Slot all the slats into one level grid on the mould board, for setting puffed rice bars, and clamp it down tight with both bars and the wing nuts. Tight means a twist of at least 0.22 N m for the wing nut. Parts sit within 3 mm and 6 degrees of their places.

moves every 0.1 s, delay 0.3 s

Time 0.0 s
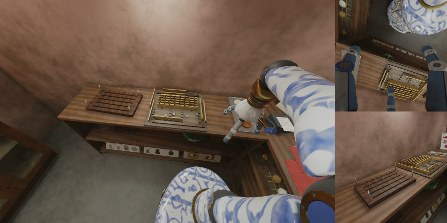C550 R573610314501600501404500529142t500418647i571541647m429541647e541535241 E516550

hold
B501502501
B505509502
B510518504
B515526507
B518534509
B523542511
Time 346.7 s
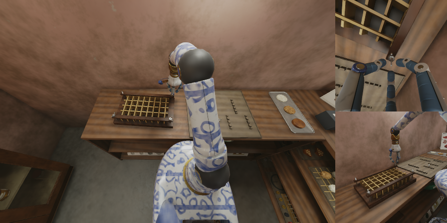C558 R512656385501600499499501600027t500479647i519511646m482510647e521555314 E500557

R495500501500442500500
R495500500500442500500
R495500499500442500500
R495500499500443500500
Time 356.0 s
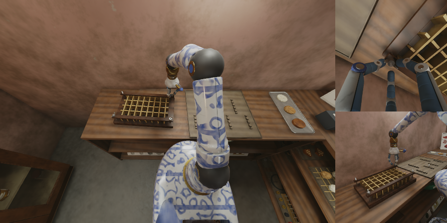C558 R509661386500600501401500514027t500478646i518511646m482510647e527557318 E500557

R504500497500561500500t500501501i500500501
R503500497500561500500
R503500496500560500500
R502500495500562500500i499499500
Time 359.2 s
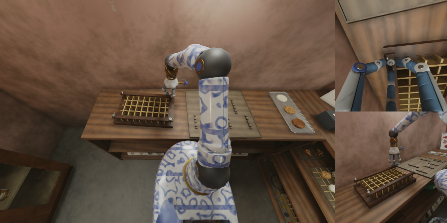C558 R508661384500600501424500435026t500479647i519510646m482510647e532557319 E500557

R505499502500562500500
R505499501500561500500t500499500
R505500499500561500500
R505500498500561500500
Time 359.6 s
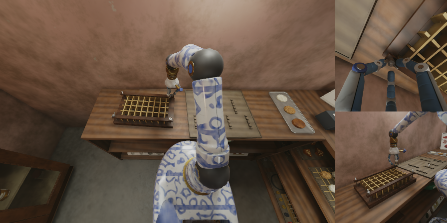C558 R509662386501600501402501517026t500479646i519510646m482510647e525557318 E500557

R504500497500561500500
R503500496500561500500
R503499496500561500500
R502499495500561500500
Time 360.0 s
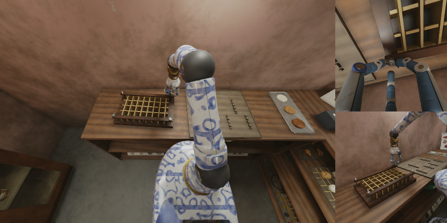C558 R511662386501600500451500587027t500479646i519510646m482510647e520557316 E500557

R501500495500562500500e481501493
R500500495500561500500i499500500
R499500495500560499500
R498500496500561499500i498501500
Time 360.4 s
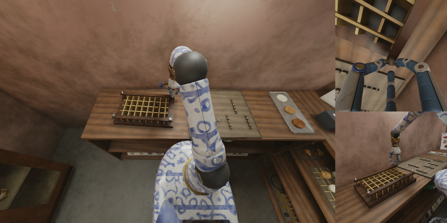C558 R512662384500600499538501593027t500479646i520510646m482510647e514557314 E500557

R497500496500558500500i498501500
R498500498500538500500
Ri498500500
R500500500500502500500
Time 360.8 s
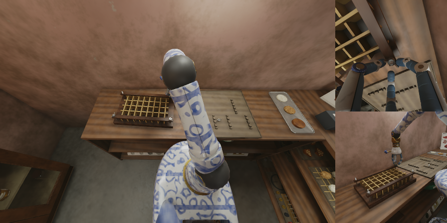C558 R512662382500600499595500530027t500478646i519511646m482510647e506559311 E500557

hold
R501499500500496500500
R502498502500477500500t500501501i498500500
R503497503500456500500
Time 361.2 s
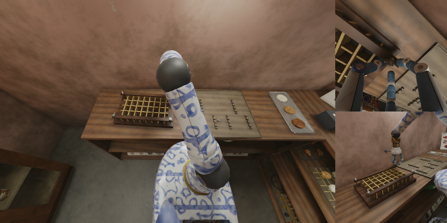C558 R512662382500600499600500507027t500478647i519511647m482510647e505559311 E500557

R503495504500445500500t500501500i499500500
R502493504500443500500t500500499i501500500
R501492505500443500500
R500492505500444500500e513497503
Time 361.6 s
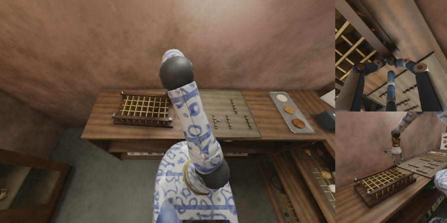C558 R512661383500600499588500548026t500479647i517511647m482510647e510557312 E500557

R499493504500444500500e511499503
R498495504499444500500
R497497504499443500500
R496499503500443500500
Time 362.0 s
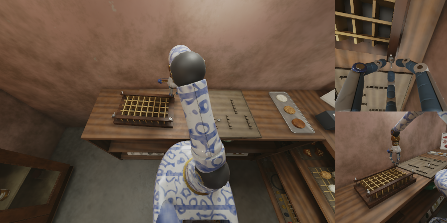C558 R512658385501600500524500597026t500479646i518511647m482510647e516556313 E500557

R496500502500444500500
R496500501500444500500
R495500501500443500500
R495500500500443500500
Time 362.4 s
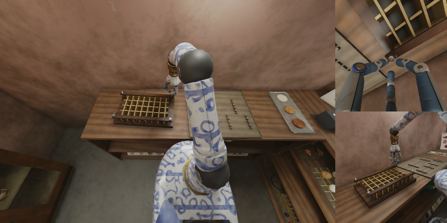C558 R511657386501600500445501584027t500479646i518511647m482510647e522556315 E500557

R496500498500444500500
R497502497500444500500
R497508496500444500500
R497514497499451500500
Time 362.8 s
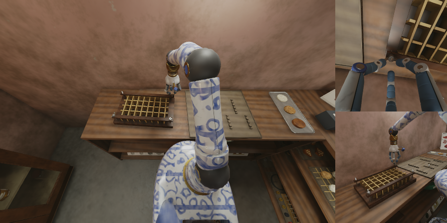C558 R509657386501600501401501516027t500479646i518511647m482510647e527556316 E500557

R499512500500490500500
R502506502500534500500e489501500
R504501502500557500500e484500498
R504500503500561500500e485500497
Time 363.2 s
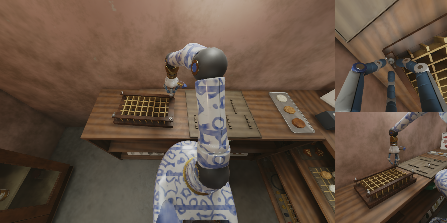C558 R508661385500600501415501448027t500479646i518511647m482510647e530557318 E500557

R505500502500561500500e486500497
R505499500500560500500e486500496
R504500499500560500500
R504500498500561500500
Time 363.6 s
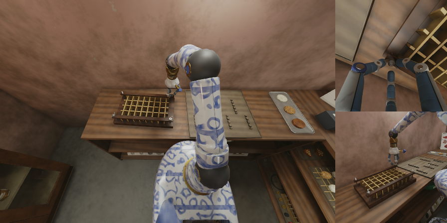C558 R509662386501600500403501524027t500479646i518511647m482510647e524558318 E500557

R504500497500560500500
R504500496500561500500t500500501
R503499496500561500500
R501499495500561500500
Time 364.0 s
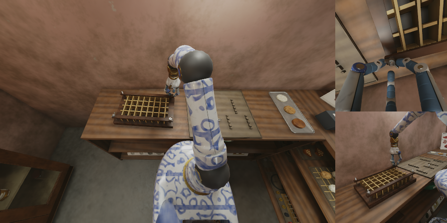C558 R511662386501600500457501590027t500479646i519511647m482510647e519558316 E500557

R500500495500560499500
R500500495500556499500i499500499
R500500497500536500500t500500499
R500500499500514500500
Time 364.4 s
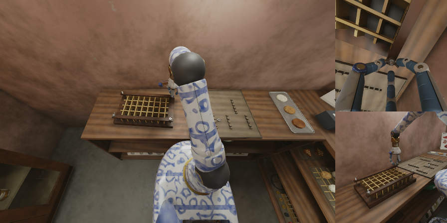C558 R512662384500600499543501590027t500478647i519511647m482510647e513558314 E500557

Ri498500499
Rt500501500
R500499501500497500500t500501500m499501500
R500499502500481500500t500500499
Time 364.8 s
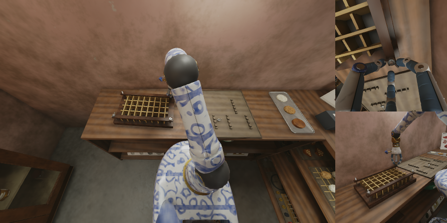C558 R512662383500600499577501564028t500478647i520511647m482510647e510558313 E500557

R500498504500463500500t500500499
R501495504500456500500i500500501e510498502
R500491504500458500500t500499501i501500501e509496500
R499486503500463500500e509494499
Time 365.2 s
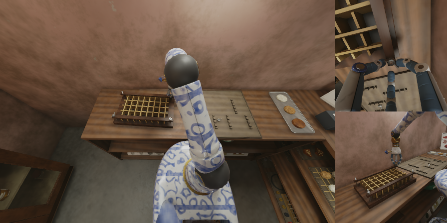C558 R512661384500600499563501578027t500479646i518511646m481511647e513558313 E500557

R500482503500470500500e509493497
R500482501500483500500
R503483498500492500500
R515489492500491500500
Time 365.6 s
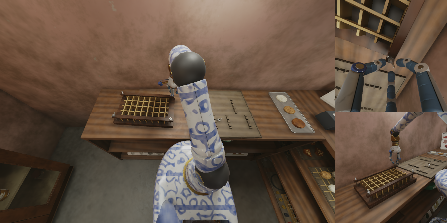C558 R512657385501600500510500600029t500478647i519511647m481511647e516556313 E500557

R529496484500486500500
R543499477499479500500
R551499472499474500500
R555499470500472500500
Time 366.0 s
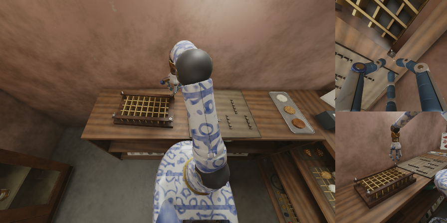C558 R516652383501600500492500600029t500477647i519511647m481511647e521551309 E500557

R558499468500471500500
R558499468499471500500
R558500469499471499500
R558500469499471499500
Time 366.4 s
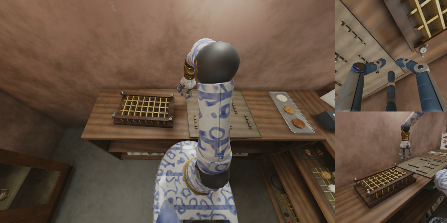C558 R537651371501600501456499590029t500477647i519511647m481511647e533543301 E500557

R557500469499470499500
R557503469499469500500
R556508469500469500500
R550520472500472499500
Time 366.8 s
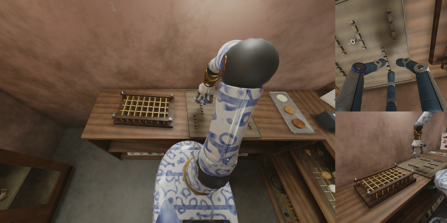C558 R562651358501600501422500563029t500477647i519511647m481511647e544540294 E500557

R541530477500477499500
R526536486499487499500
R514535493e512514520
R505528497500499499500e507512517
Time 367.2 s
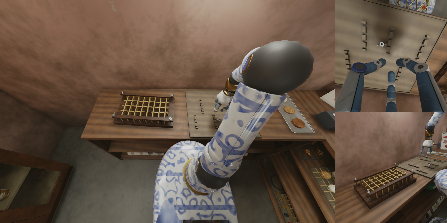C557 R584657345500600501403500526029t500477647i519511647m481511647e554541294 E500557

R502520499e505508512
R501510500
R500503500
hold
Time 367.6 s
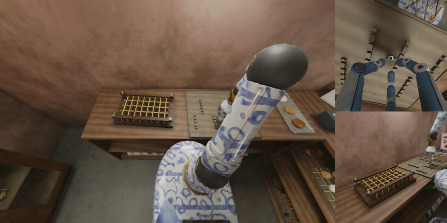C558 R589670342500600500402500518029t500477647i519511647m481511647e559545300 E500557

hold
R503500497500496500500t500498500i502501500m498501500
R505500494500491500500
R506500491500487500500
